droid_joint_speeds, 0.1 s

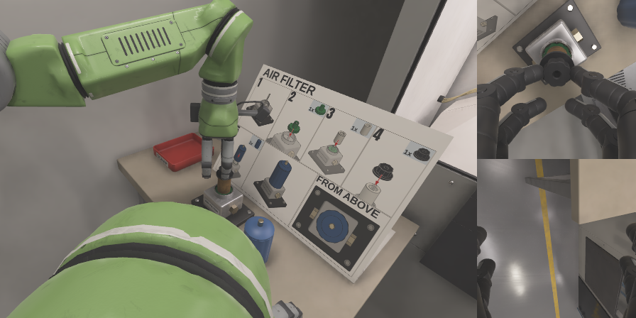R joints -13 -44 70 88 142 114 142, 442 -117 998, 34 8 -94, 92 21 34, 126, tips 18 -74 147, 18 74 147, -18 74 147, -18 -74 147. L joints 3 -9 85 25 135 127 -160, 534 223 1004, 0 0 -100, -37 -93 0, 22, tips 18 19 148, 18 -19 148, -18 -18 147, -18 17 147. Torso joints 815. Base. Camera 360 -178 1338, 40 71 -58, 90 -43 8

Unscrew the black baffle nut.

[0.00, 0.00, 0.00, 0.00, 0.00, 0.00, 0.00, 0.00, 0.000, 0.000, 0.000, 0.000, 0.000, 0.000, 0.000, 0.000, 0.000, 0.000, 0.000, 0.000, -0.01, 0.02, -0.13, 0.17, -0.05, 0.15, 0.91, 0.94, 0.000, -0.043, -0.007, 0.000, 0.064, -0.007, 0.000, 0.002, -0.010, 0.000, 0.004, -0.010, 0.000, 0.000, 0.000, 0.00]
